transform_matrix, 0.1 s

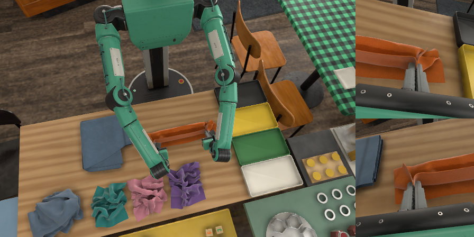R 627 -155 53, -79 0 -62, 0 100 0, 3. L 626 144 52, -79 0 -61, 0 100 0, 3. Base. Camera 1034 -170 1293, -39 13 -91, 25 97 3
right matrix: -0.617 0.003 -0.787 0.627 0.006 1.000 0.000 -0.155 0.787 -0.005 -0.617 0.053; gripper: 0.003
left matrix: -0.613 -0.002 -0.790 0.626 -0.001 1.000 -0.002 0.144 0.790 -0.001 -0.613 0.052; gripper: 0.003
base: 0.000 0.000 0.000

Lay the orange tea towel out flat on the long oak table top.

right matrix: -0.617 0.003 -0.787 0.625 0.006 1.000 -0.001 -0.155 0.787 -0.005 -0.617 0.053; gripper: 0.004
left matrix: -0.612 -0.001 -0.791 0.623 0.000 1.000 -0.001 0.145 0.791 0.000 -0.612 0.051; gripper: 0.004
